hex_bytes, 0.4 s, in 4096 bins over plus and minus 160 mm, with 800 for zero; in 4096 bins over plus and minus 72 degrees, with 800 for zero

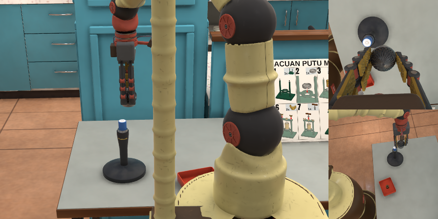R -113 600 1439, 1 100 1, -1 -1 100, 50. Camera 855, 0 41 91, 100 0 0

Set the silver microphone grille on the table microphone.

8C763E7DA800800800B02
